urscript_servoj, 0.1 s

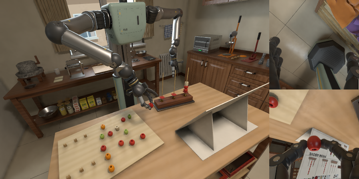R joints 84 54 -118 107 -25 -20 6, 570 -196 999, 45 31 -84, -57 82 0, 24, tips 0 -22 145, 23 90 139, 0 20 146, -23 87 141. L joints 55 93 -125 122 -12 -30 -146, 207 440 885, 17 2 -99, 49 -87 7, 126, tips 0 76 145, 23 -74 147, 0 -74 147, -23 -74 147. Torso joints 929. Base. Camera 1011 -546 1431, -75 44 -50, 55 83 -9
servoj([1.4629, 0.9414, -2.0567, 1.8737, -0.4414, -0.3422, 0.1073]) # right
rq_move(207) # right
set_thumb([0.000, -0.022, 0.145]) # right
set_index([0.023, 0.090, 0.139]) # right
set_middle([0.000, 0.020, 0.146]) # right
set_ring([-0.023, 0.087, 0.141]) # right
servoj([0.9620, 1.6278, -2.1817, 2.1294, -0.2110, -0.5256, -2.5496]) # left
rq_move(0) # left
set_thumb([0.000, 0.076, 0.145]) # left
set_index([0.023, -0.074, 0.147]) # left
set_middle([0.000, -0.074, 0.147]) # left
set_ring([-0.023, -0.074, 0.147]) # left
set_torso([0.929])
set_base([0.000, 0.000, 0.0000])

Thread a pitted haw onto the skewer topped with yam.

servoj([1.5207, 0.8702, -1.9943, 1.9284, -0.5790, -0.3995, 0.2736]) # right
rq_move(238) # right
set_thumb([0.000, -0.017, 0.144]) # right
set_index([0.023, 0.086, 0.141]) # right
set_middle([0.000, 0.013, 0.145]) # right
servoj([0.9619, 1.6277, -2.1821, 2.1291, -0.2097, -0.5256, -2.5501]) # left
set_base([0.000, 0.000, 0.0001])
